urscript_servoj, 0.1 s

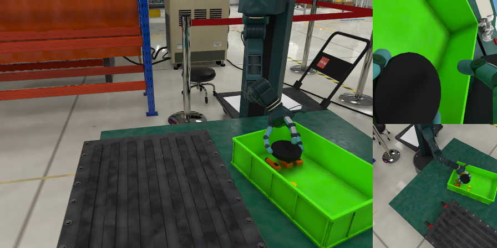R joints -27 44 76 41 -96 41, 617 391 627, 61 56 -56, 79 -45 42, 104, tips 0 -71 152, 37 21 152, -58 34 152. Torso joints 269. Camera 1565 612 1184, -73 -51 -46, -57 82 -1
servoj([-0.4729, 0.7749, 1.3244, 0.7169, -1.6740, 0.7107])
rq_move(75)
set_thumb([0.000, -0.071, 0.152])
set_index([0.037, 0.021, 0.152])
set_middle([-0.058, 0.034, 0.152])
set_torso([0.269])

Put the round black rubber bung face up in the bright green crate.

servoj([-0.5259, 0.8062, 1.1424, 0.7246, -1.5893, 0.5863])
rq_move(103)
set_thumb([-0.001, -0.054, 0.154])
set_index([0.034, 0.020, 0.152])
set_middle([-0.033, 0.024, 0.152])
